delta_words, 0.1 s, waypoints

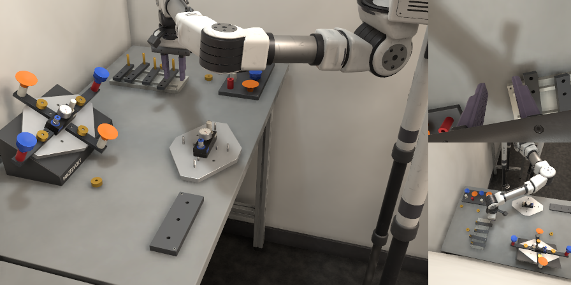R -119 630 1279, 1 100 -1, -96 1 28, 36. Base. Camera 1573, 0 56 83, 100 1 0

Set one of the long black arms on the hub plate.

R left 25 down 9 away 63 tipaway 0
